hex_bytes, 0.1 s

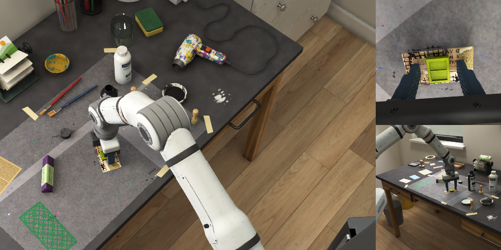R -132 1636 927, 0 100 0, 33 0 -94, 51. Camera 2415, 5 84 53, 100 -6 0

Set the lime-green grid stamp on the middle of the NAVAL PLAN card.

8007FE77F800800800887
